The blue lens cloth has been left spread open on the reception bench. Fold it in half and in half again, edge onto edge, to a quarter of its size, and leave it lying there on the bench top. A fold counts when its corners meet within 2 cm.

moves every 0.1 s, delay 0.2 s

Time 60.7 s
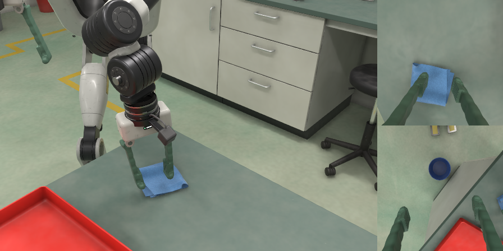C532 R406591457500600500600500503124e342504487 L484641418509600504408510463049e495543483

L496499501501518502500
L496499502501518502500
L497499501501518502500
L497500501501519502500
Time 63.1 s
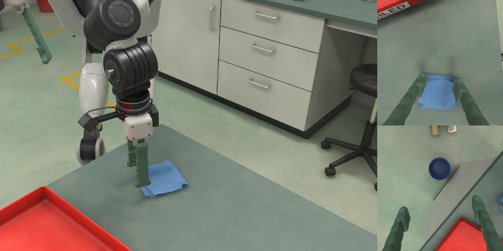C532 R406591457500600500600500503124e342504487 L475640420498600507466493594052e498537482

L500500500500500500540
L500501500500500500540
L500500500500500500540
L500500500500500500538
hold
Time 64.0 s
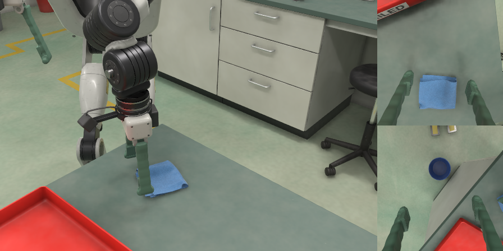C532 R406591457500600500600500503124e342504487 L475640420499600507467493594105e498537483

L500486502500500500519
L500470504
L502458507
L502456512
L502458515
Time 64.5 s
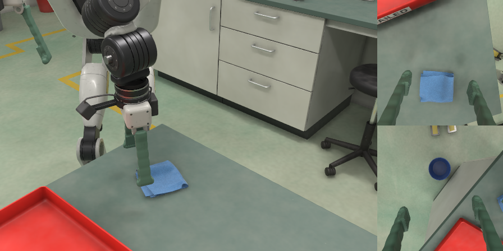C532 R406591457500600500600500503124e342504487 L475631421499600507467493594118e500532483

L502466517
L501480511
L500493504
hold
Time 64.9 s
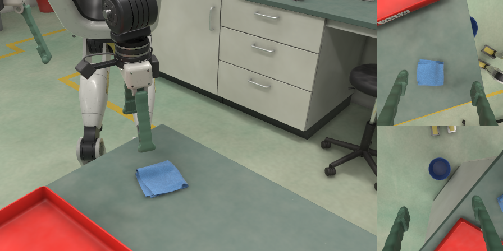C532 R406591457500600500600500503124e342504487 L476615428499600506467494594124e510518485

hold
hold
hold
hold
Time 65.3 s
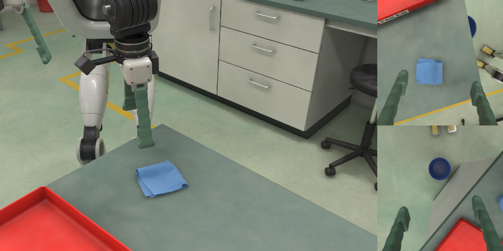C532 R406591457500600500600500503124e342504487 L476615428499600507467493594124e510517486

hold
hold
hold
hold
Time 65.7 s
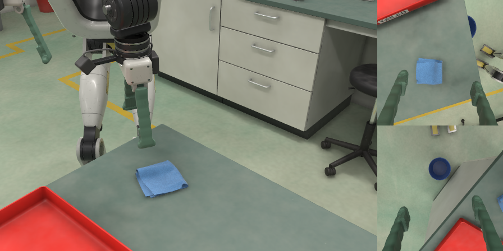C532 R406591457500600500600500503124e342504487 L476615428499600507467493594124e510517485

hold
hold
hold
hold
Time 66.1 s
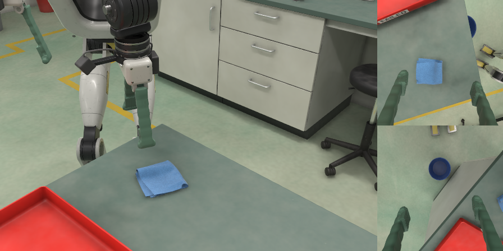C532 R406591457500600500600500503124e342504487 L476615428499600507467493594124e510517485

done
